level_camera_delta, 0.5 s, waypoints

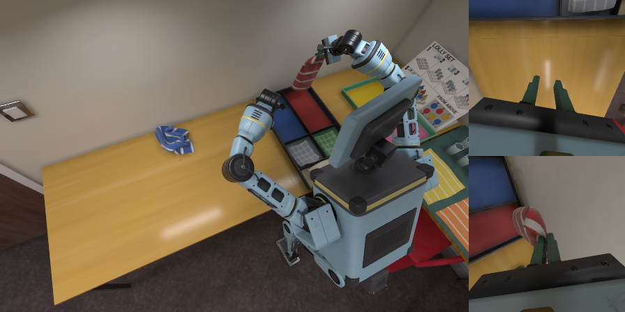R 440 795 975, -25 79 56, -32 -61 72, 5. L 167 942 637, 0 100 0, 17 0 -99, 30. Base. Camera 1943, 4 89 46, 100 -4 0

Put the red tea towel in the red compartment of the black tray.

R497548512500500500497 L500500500 B500500500
